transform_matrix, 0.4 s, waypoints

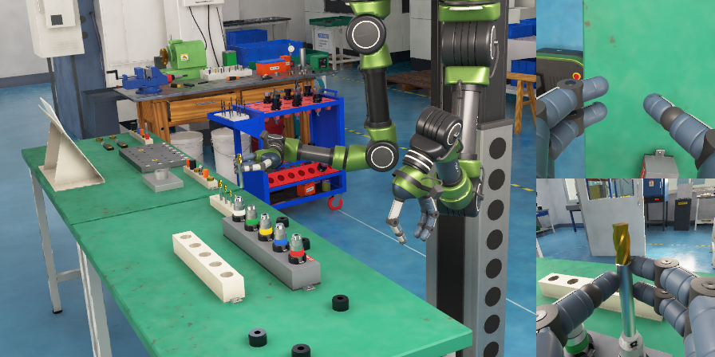R 508 -248 208, 93 37 0, 37 -93 0, 8, tips 0 -13 145, 12 12 147, -12 12 147. L 422 440 203, 0 0 -100, 100 0 0, 28, tips 0 23 146, 12 -22 147, -12 -22 147. Base. Camera 1300 1588 781, -41 -86 -29, -89 45 -6
right matrix: 0.002 0.374 0.927 0.508 -0.001 -0.927 0.374 -0.248 1.000 -0.001 -0.002 0.208; gripper: 0.008; thumb: 0.000 -0.013 0.145; index: 0.012 0.012 0.147; middle: -0.012 0.012 0.147
left matrix: 0.002 1.000 0.002 0.422 1.000 -0.002 0.001 0.440 0.001 0.002 -1.000 0.203; gripper: 0.028; thumb: 0.000 0.023 0.146; index: 0.012 -0.022 0.147; middle: -0.012 -0.022 0.147
base: 0.000 0.000 0.000

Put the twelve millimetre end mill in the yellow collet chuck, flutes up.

right matrix: 0.000 0.561 0.828 0.529 -0.001 -0.828 0.561 -0.062 1.000 -0.001 0.001 0.201; gripper: 0.000; thumb: 0.000 -0.005 0.142; index: 0.012 0.007 0.145; middle: -0.012 0.005 0.145
left gripper: 0.029; thumb: 0.000 0.024 0.146; middle: -0.012 -0.023 0.147
